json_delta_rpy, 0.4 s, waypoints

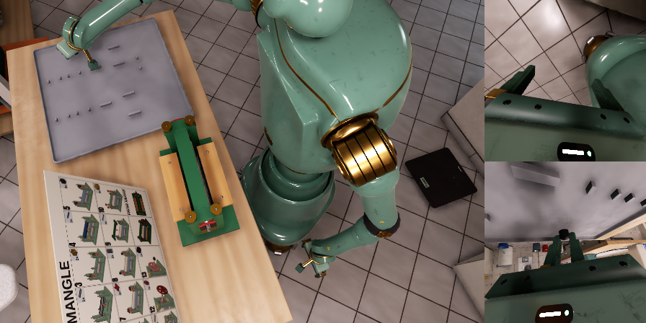R 648 -541 902, 35 -58 -74, 85 52 -1, 17. L 75 344 423, 1 1 -100, 0 -100 -1, 110. Base. Camera 402 422 1765, -15 -39 -91, -94 35 1

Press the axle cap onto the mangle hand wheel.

{"right": {"position": {"x": 0.4, "y": 0.4, "z": 43.5}, "rotation": {"roll": 0.1, "pitch": 0.1, "yaw": -0.1}, "grip": 0.00}, "left": {"position": {"x": 0.1, "y": -0.3, "z": 0.1}}}
